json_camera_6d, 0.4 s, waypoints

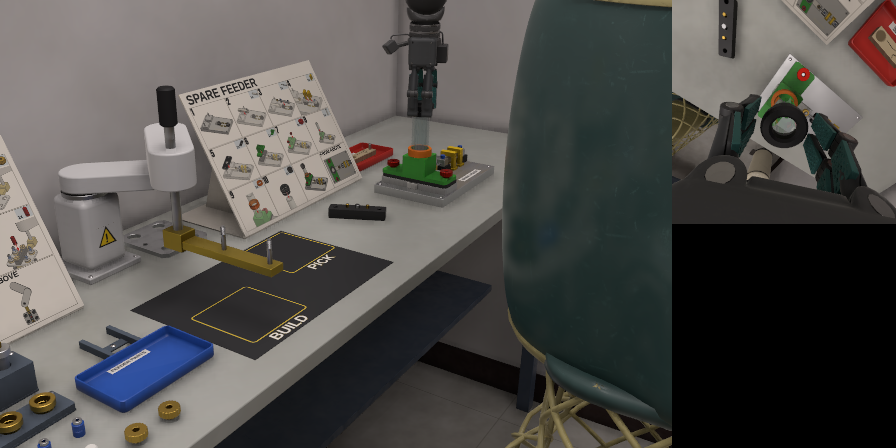R 184 -254 1639, 1 92 39, 23 -38 90, 68. Base. Camera 1449, 0 -92 -38
{"arm": {"position": [0.184, -0.254, 1.639], "rotation": [-0.973, -0.081, 0.216, 0.231, -0.376, 0.897], "gripper": 0.068}, "base": [0.000, 0.000, 0.000]}

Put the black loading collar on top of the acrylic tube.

{"arm": {"position": [0.187, -0.283, 1.622], "rotation": [-0.973, -0.089, 0.214, 0.231, -0.376, 0.897], "gripper": 0.068}, "base": [0.000, 0.000, 0.000]}
